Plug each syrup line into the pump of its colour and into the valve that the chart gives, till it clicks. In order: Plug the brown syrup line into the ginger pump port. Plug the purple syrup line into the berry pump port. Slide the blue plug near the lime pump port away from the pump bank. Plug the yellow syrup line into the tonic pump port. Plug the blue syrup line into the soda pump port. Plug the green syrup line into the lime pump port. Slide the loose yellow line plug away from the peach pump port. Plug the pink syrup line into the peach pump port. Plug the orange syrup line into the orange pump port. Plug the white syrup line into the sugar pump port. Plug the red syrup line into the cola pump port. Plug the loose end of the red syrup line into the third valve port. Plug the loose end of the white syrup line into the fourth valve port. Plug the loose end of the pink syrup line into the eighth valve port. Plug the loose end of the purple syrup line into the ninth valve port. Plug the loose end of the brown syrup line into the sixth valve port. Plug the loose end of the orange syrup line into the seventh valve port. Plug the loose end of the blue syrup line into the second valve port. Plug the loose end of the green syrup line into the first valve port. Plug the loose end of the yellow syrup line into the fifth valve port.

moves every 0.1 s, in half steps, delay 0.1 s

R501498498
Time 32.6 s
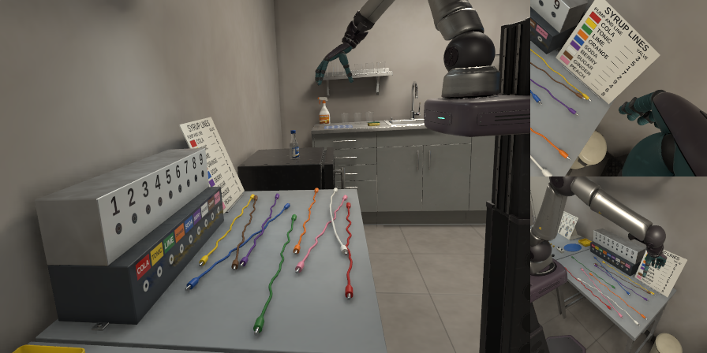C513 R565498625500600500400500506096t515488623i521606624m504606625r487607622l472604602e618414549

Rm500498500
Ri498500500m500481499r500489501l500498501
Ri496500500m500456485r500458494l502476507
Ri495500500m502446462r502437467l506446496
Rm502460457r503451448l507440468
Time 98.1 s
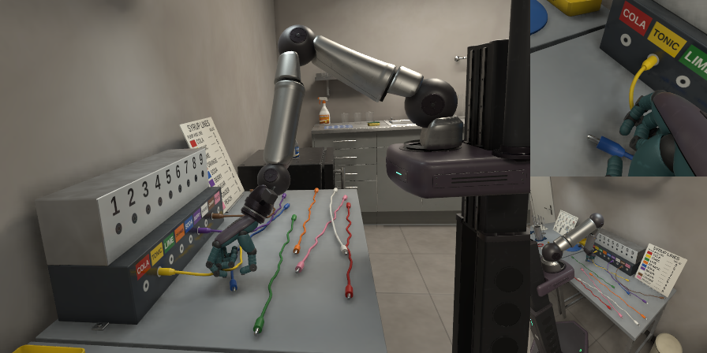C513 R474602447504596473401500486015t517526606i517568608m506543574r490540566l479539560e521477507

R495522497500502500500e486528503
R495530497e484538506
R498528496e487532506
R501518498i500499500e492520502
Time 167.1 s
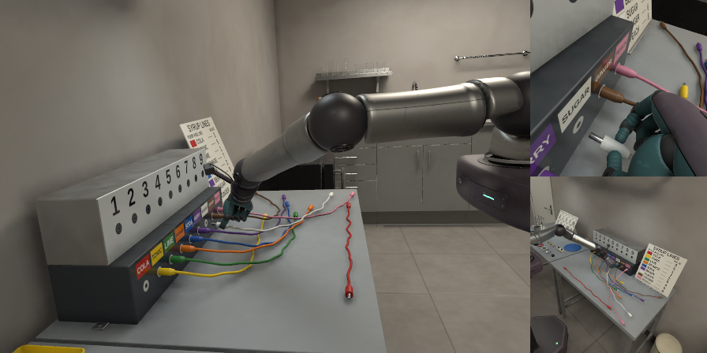C513 R462596517456590505511500599004t519531608i518556610m507545562r490543555l478542550e528518417

R491496506500504500500
R481496511500506500500
R482498509
hold
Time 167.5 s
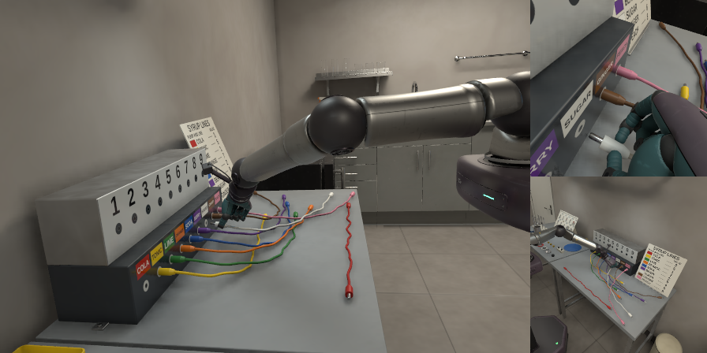C513 R461596518456590506512500599004t519531608i518556610m507545562r490543555l478542550e528520418

R499498502
hold
hold
R499500502
R494500501
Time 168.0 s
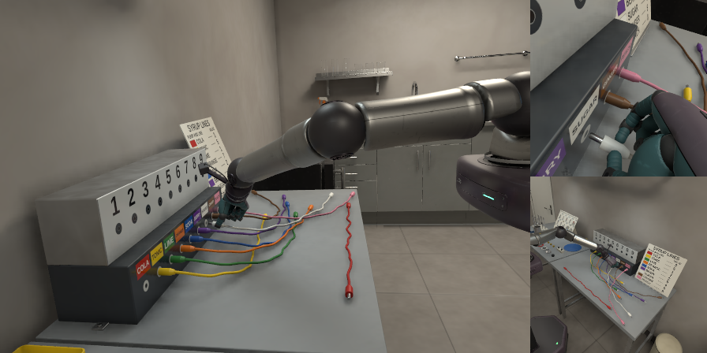C513 R459596519456590506513500599004t519531608i518556610m507545562r490543555l478542550e528522419

R493498503
R493496503
R496494502
R494490501500502500500
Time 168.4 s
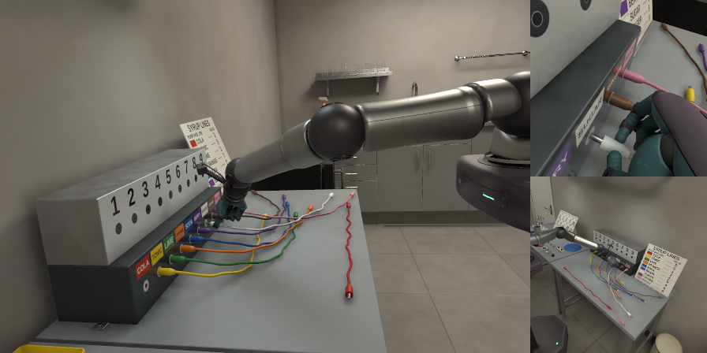C513 R458596519457590506513500599004t519531608i518556610m507545562r490543555l478542550e528523420

R494490501
R494490501500504500500t498506495i503487491l501499501
R496492499t499508494i503485490
Rt500510493i504483488
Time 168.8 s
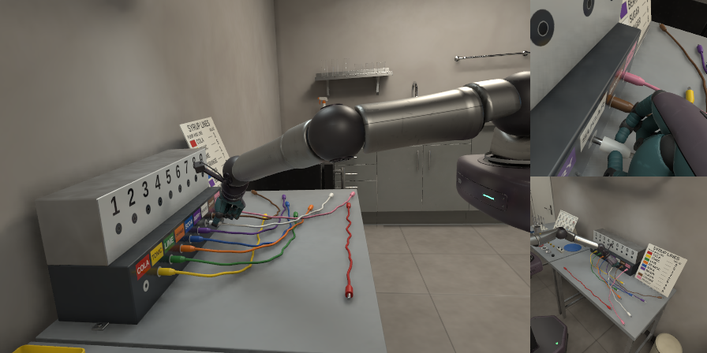C513 R457595519457590507515500599004t518532608i518556610m507545562r490543555l478542551e528523420

Rt500512492i504482487
Rt501514491i505480485
Rt501515490i505479484
hold
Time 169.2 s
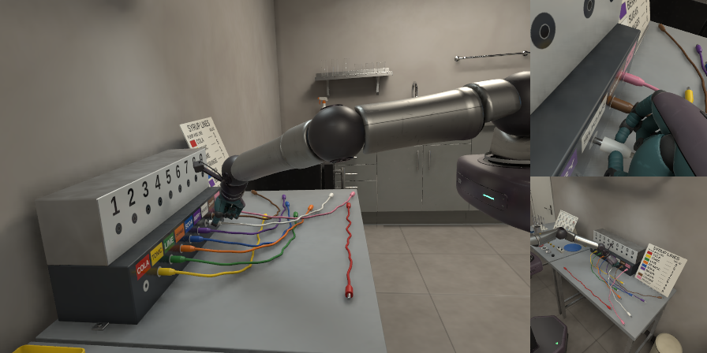C513 R457595519457590507516500599004t517532608i518556610m507545562r490543555l478541551e528523420

R493496500500506500500
R488496499500512500500
R483496501499514502500
R484496502499514502500
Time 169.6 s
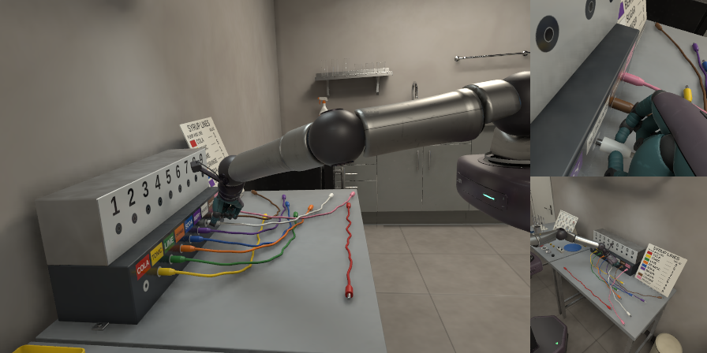C513 R455595519458590509520500598004t517532608i518556610m507545562r490543555l478541551e528525421

R482496502501512503500
R482496502502512504500
R479496503503508507500
R483498503503506507500
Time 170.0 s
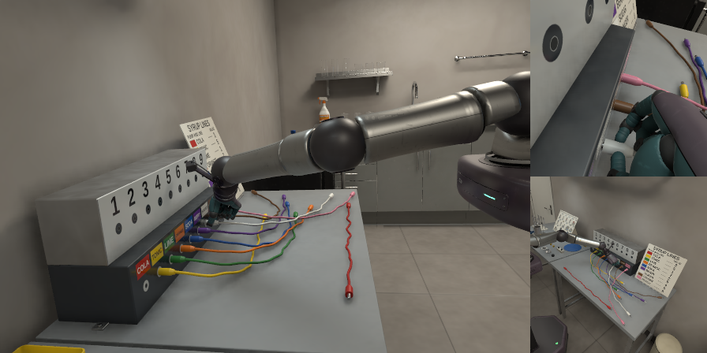C513 R454594520457590512528500596004t515532608i518557611m507545562r490543555l478541551e529529422

R486498503503502507500t505515489i505479484
R488498504503500507500
R493498503502490508500
R501498503500480507500
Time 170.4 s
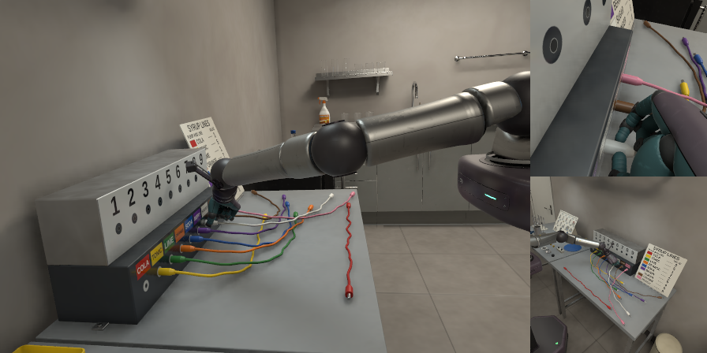C513 R453594520455588514529499596004t514532607i518557611m507545562r490543555l478541551e529530422

R502498501499482504500
R502498501501490503500e499494497
R499498502
R499498502
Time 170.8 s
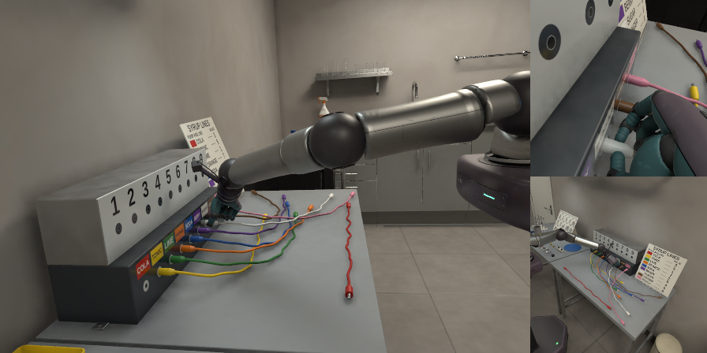C513 R453594520451587510520500598004t515532607i518557610m507545562r490543555l478541551e529527421

hold
hold
R502498501500496500500
R506500499500492500500
hold
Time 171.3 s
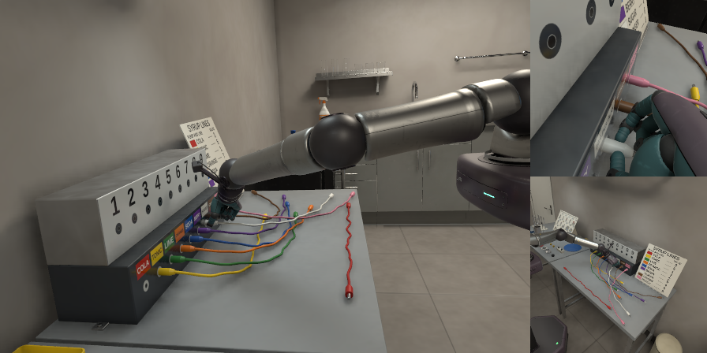C513 R453594520451587510519500598004t516532607i518557610m507545562r490543555l478541551e529527420

Rt502513494i504483489
Rt500504498i501494497
Rt499499500i500501500
Rt499496500i500503500
Rt499494500i500505499
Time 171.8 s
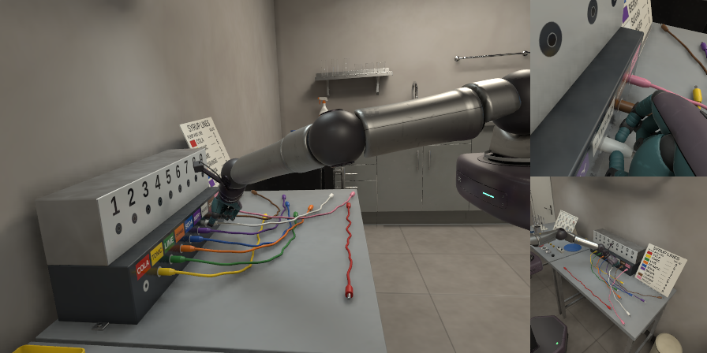C513 R453594520451587508517500599004t516532608i518557611m507545562r490543555l478541551e529525420

Rt500490500i499513497m500499505r500498504l500500503
Rt501495500i499511498m500499506r500499503l500499503
Rt501500499i499505499m500500506r500498506l501498506
R504494501t501503499m500500506l500499503
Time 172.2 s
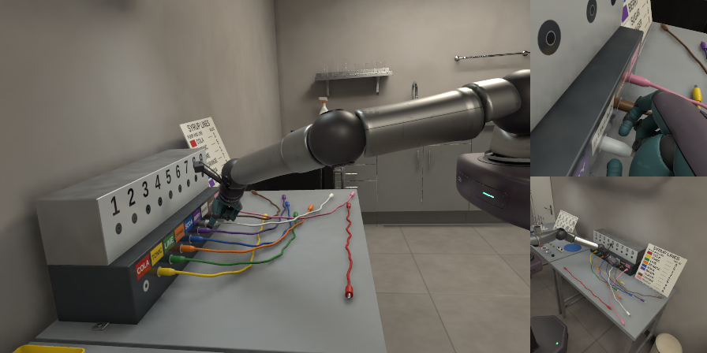C513 R454595519451587508517500599019t516523608i517569608m507544566r490542558l478541553e529525420

R514474497500498500500i500498499m500500506l500500503
R528450490500496500500r500500502l500500502
R550438469501486498500r500500502
R566446448501478496500r500500502
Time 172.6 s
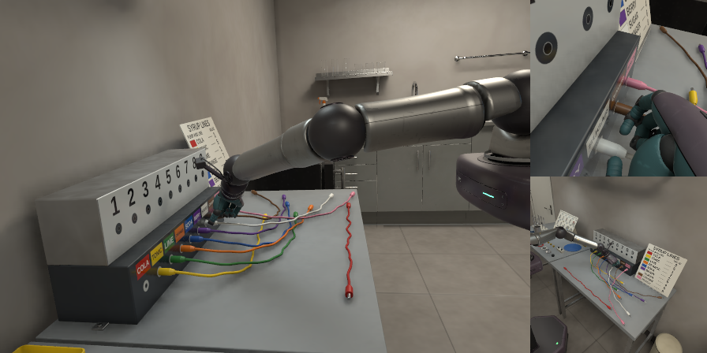C513 R456591519451587508516500599016t517526607i517568608m507544573r490541563l478540557e528521418

R564468444502476494500r500500502l500500501
R550486454501480496500r500500502
R536498464502484497500e518418512
R531498468501486498500l501499501
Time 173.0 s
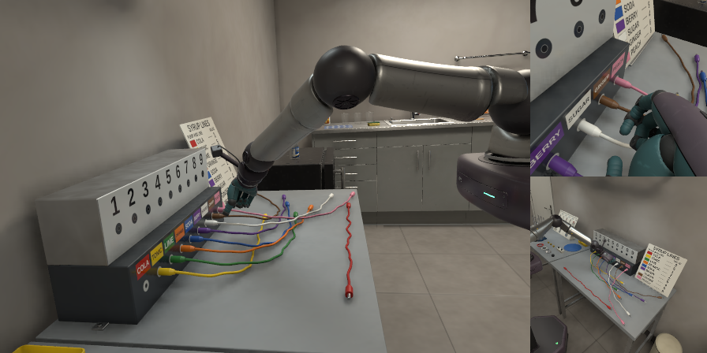C513 R466584510452588502503499600015t517526607i517568607m507544574r490540565l478540559e531497414

R536504471501488496500
R538500468501486496500
R542496459501480496500
R543486447501476498500
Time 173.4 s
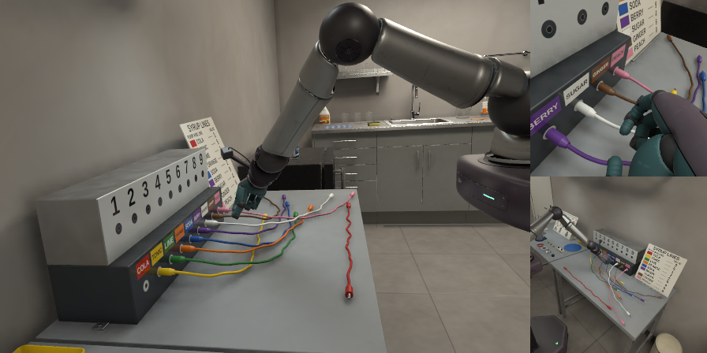C513 R472585504454589499495498600015t517526607i517568607m507544574r490540566l479539560e536479425

R547488437501472498500
R557494425502468497500
R571494415502462494500
R581492405502460494500
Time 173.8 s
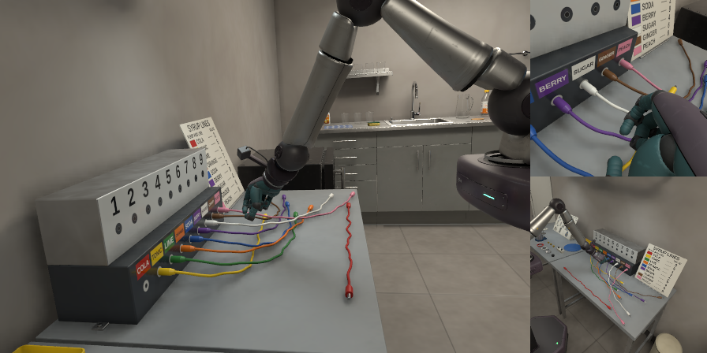C513 R481583493457590494478496598015t517526607i517568607m507544574r490540566l479539560e548463445

R583492401502458494500
R584494400502458494500
R585496403502458494500
R586496404502458494500
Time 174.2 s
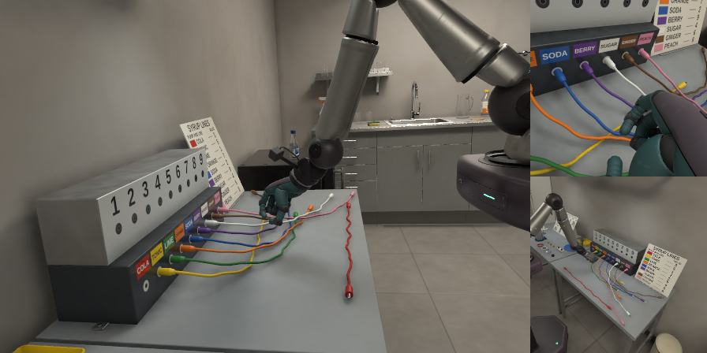C513 R496582476463592485454496589015t517526607i517568607m507544574r490540566l479539560e558454451

R585496405502458494500
R583496404503458492500
R583496404503458492500
R583498404503458492500
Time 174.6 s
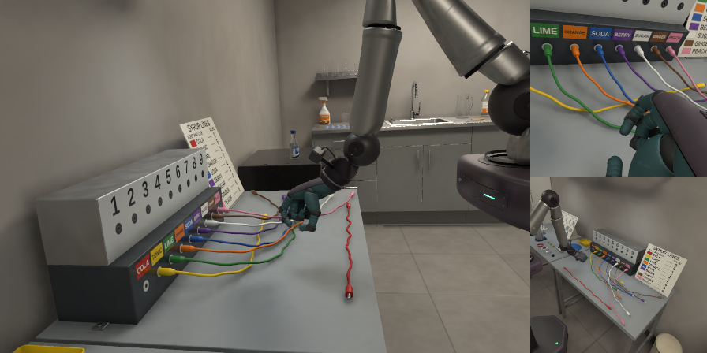C513 R512581458472593478433496574015t517526607i517568607m507544574r490540566l479539560e565449452

R582502406502458494500
R576518411502458494500
R570538417502458494500
R554564437503460495500
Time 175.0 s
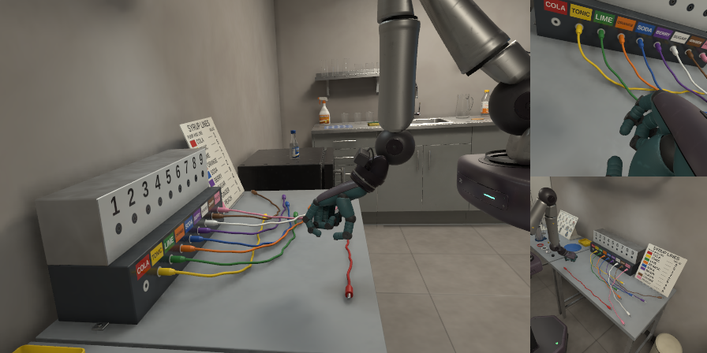C513 R527582440482595475415498553015t517526607i517568607m507544574r490540566l479539560e566448450

R537584460502466497500
R521586480502474497500
R510574492501482498500
R507546500
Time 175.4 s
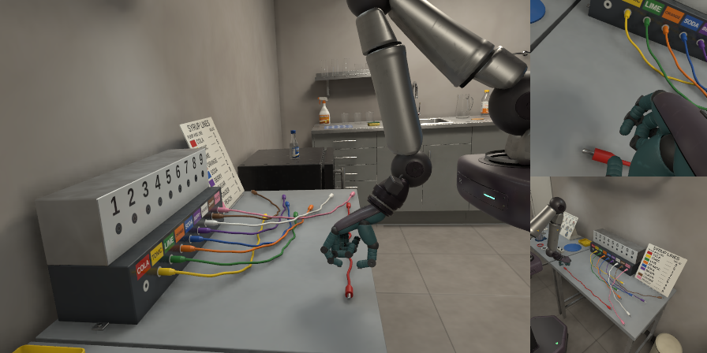C513 R534596431490596473406500533015t517526607i517568607m507544574r490540566l479539560e552462454

R504522501500496500500
hold
hold
hold
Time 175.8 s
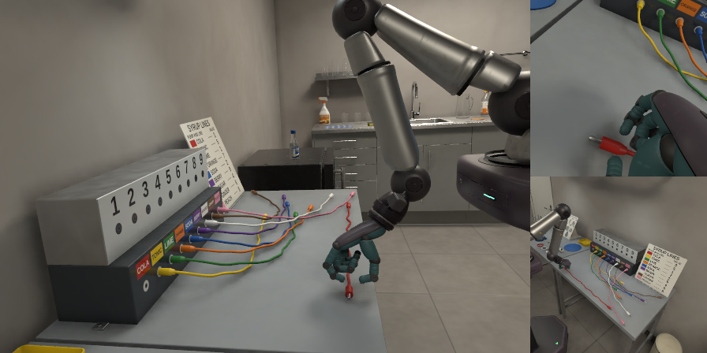C513 R535602431492596473404500529015t517526607i517568607m507544574r490540566l479539560e547470457

R502498501
hold
R502498501
R500498500
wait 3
R496508502502492501500
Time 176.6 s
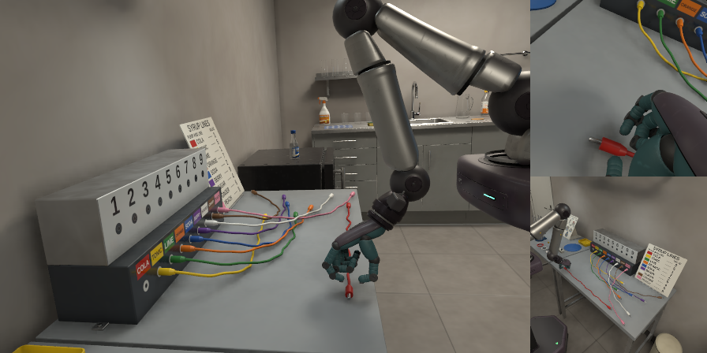C513 R535602431492596473404500529015t517526607i517568607m507544574r490540566l479539560e547469456

R493518503502486501500
R492530504500486500500
R495534504500492500500
R498526503500496500500
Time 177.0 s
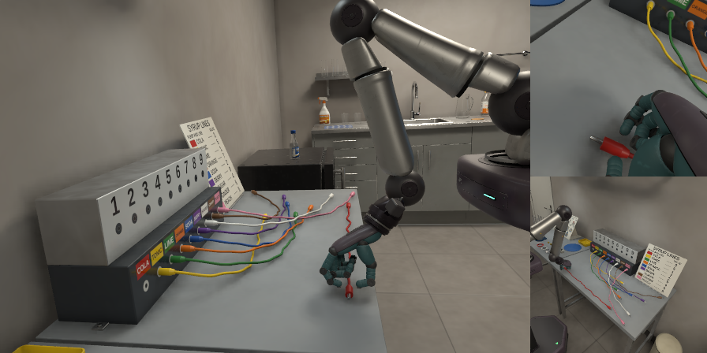C513 R533605431494596473403500522015t517526607i517568607m507544574r490540566l479539560e546472458

hold
hold
Rt501505500i501495501
R503498499
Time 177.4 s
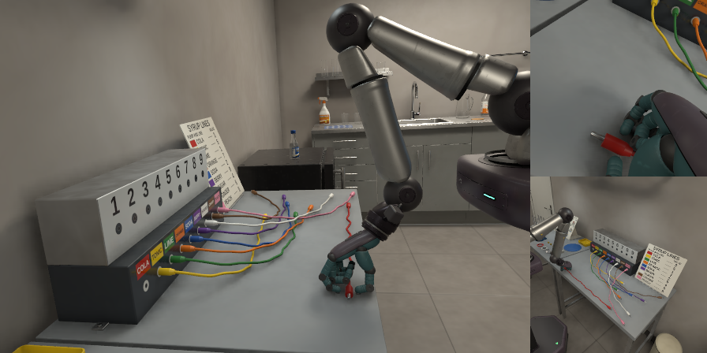C513 R533608432494596473402500521015t517526607i517568607m507544574r490540566l479539560e544476459

Ri500495500
Ri500494500
Rt500501500i501494500
Rt500502500i501495500
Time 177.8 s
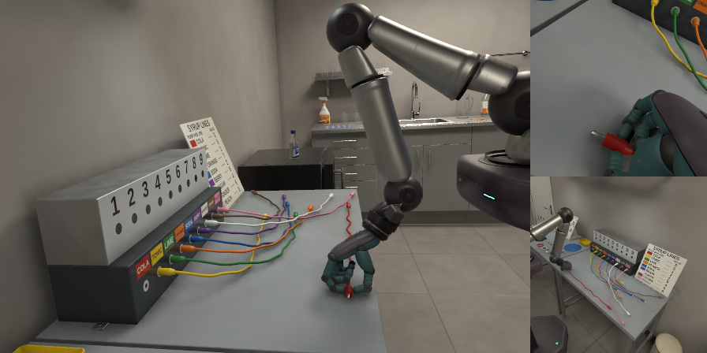C513 R533608431494596473402500521007t518531607i518560608m507544574r490540566l479539560e544476459

R502496501t500501498i501497498
R503476499t501509495i502491494m500500498r500500498l500500498
R503452499t502515491i503486490m500500497r500500497
R503440499t502517491i503485490m500500497l501500497
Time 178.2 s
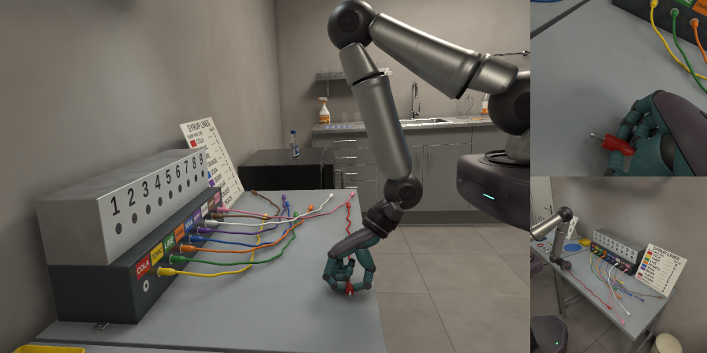C513 R533605431494596473402500521004t518532605i519558607m507544573r490540565l479539559e545474459

R503444499t501517492i503483491m500500497r500500497
R502464501t501516492m500500497r500500497l501501497
R502482501i504483490m500500497r500500497
Rm500500497r500500497l500500498
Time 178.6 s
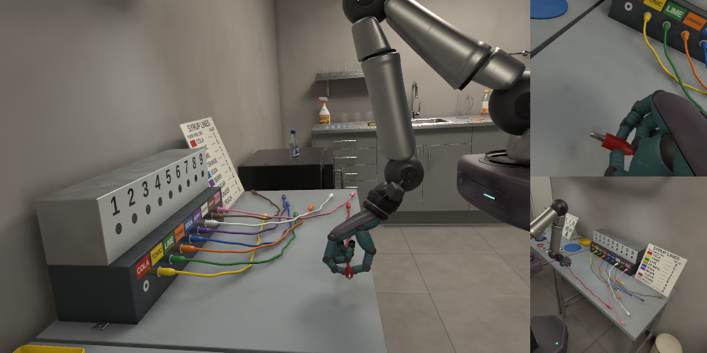C513 R533597431494596474402500521002t518534606i519558608m507544569r490540561l479539555e552463456

Rm500500497r500500497l500500498
hold
Rt502516491m500500497r499501498l500501498
hold
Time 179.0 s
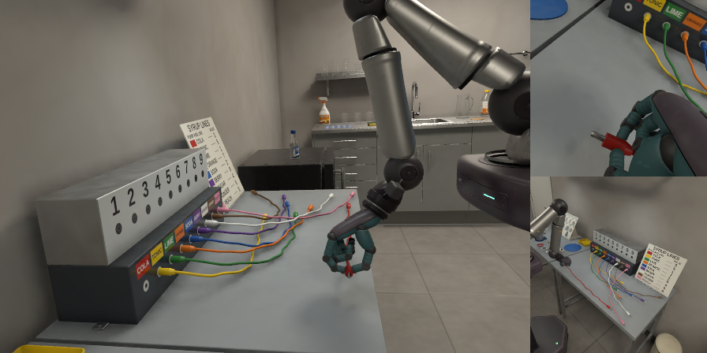C513 R533596431494596473402500521002t518534606i518558608m507544565r491540558l479540553e553462456

hold
R501500498m500501499r500501499l500501499
hold
hold
Rr500501499
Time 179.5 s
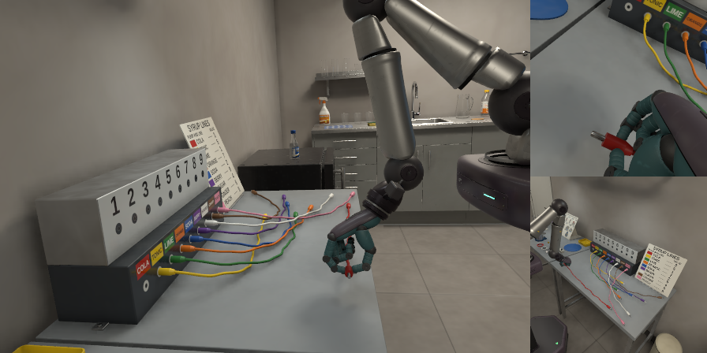C513 R533597431494596473402500521003t518534606i518558608m507545563r490542557l478541551e552462456

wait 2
R487490498499508502500
R471482497499518502500
R450474495496530502500
R438472495496536502500
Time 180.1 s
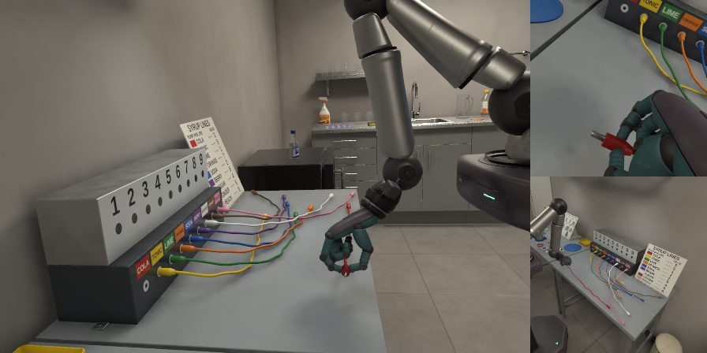C513 R531595431492596473403499526003t518534606i518558608m507545563r490542556l478541551e553461454

R433470496496540502500
R431472495496542502500
R432476493498542503500
R431478492498542503500
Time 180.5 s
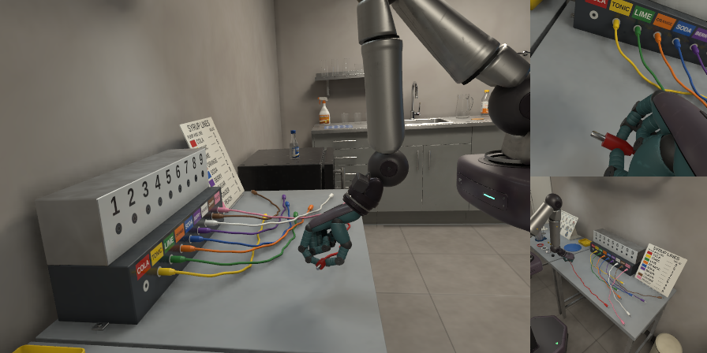C513 R518590430485595473412499548003t518534606i518558608m507545563r490542556l478541551e555456445

R431482492498542503500
R430484494498542503500
R431488492498542503500
R430490494498544503500
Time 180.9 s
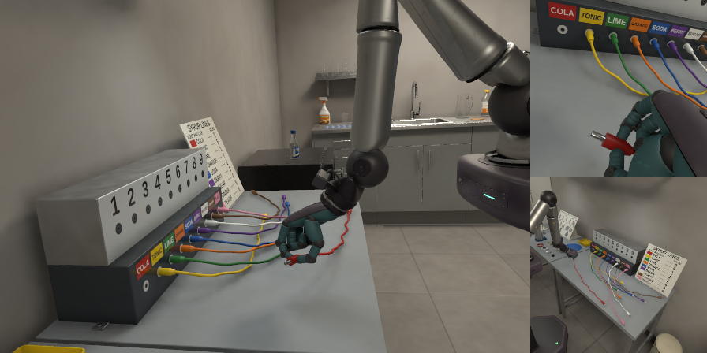C513 R505587429476594477428499570003t518534606i518558608m507545563r490542556l478541551e554454433

R430494494498544506500
R428496493498542506500
R428498493499542504500e478528461
R428498493499542504500
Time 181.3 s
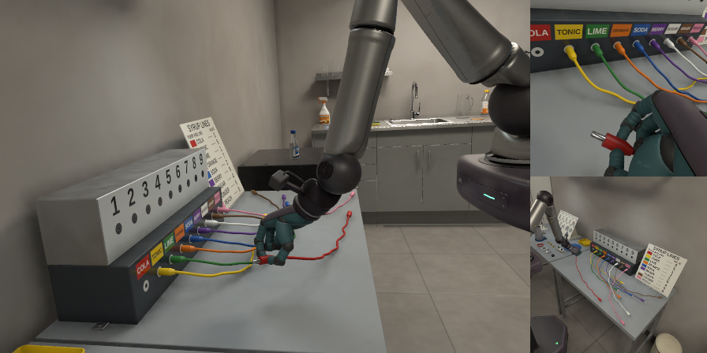C513 R491586428468593483449498586003t518534606i518558608m507545563r490542556l478541551e552457422

R430500494499544504500
R428500493498542506500
R428502493497542505500
R428502493497542505500
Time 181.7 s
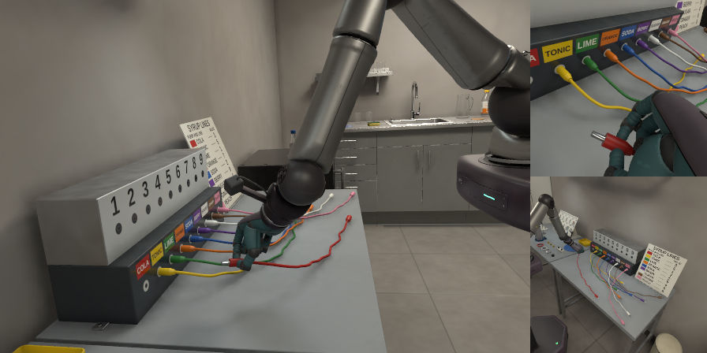C513 R477586426462592492474498597003t518534606i518558608m507545563r490542556l478541551e547463418

R427504494498544503500
R424508495499542504500
R420516497498538506500
R418524500498534506500
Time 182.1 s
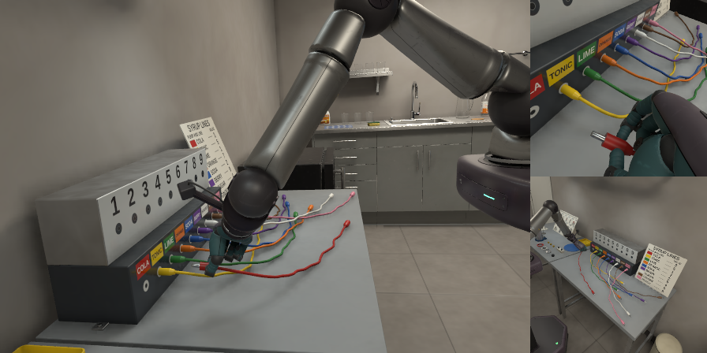C513 R463587425459591502501499600003t518534606i518558608m507545563r490542556l478541551e540474417

R422534505498526503500
R428542510499518502500
R442542511501510503500
R453534509501506503500
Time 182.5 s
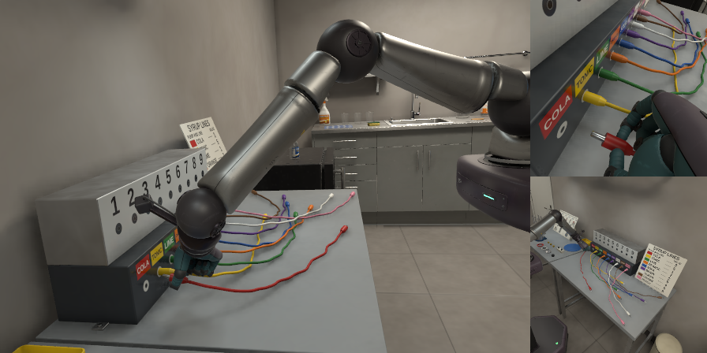C513 R448593426458590508519500598003t518534606i518558608m507545563r490542556l478541551e532492416

R472520505
R488508504
hold
hold
